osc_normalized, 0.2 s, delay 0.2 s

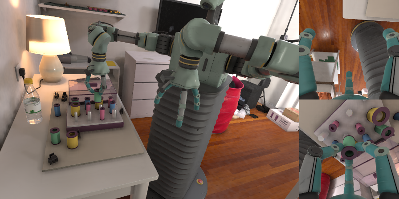R 422 -322 177, 1 -1 -100, -20 -98 0, 28, tips 0 -22 146, 20 11 146, -19 11 146. L 443 93 268, 0 0 -100, 0 -100 0, 142, tips 0 82 147, 71 -41 147, -71 -41 147. Base. Camera 950 280 553, -77 -46 -45, -56 81 14

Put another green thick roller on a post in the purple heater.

[0.000, 0.000, 0.000, -0.005, -0.008, -0.011, 0.81, 0.000, 0.000, 0.000, 0.000, 0.000, 0.000, 0.000, 0.000, 0.000, 0.000, 0.000, 0.000, 0.000, 0.000, 0.000, -1.00, 0.000, 0.000, 0.000, 0.000, 0.000, 0.000, 0.000, 0.000, 0.000, 0.000, 0.000, 0.000]
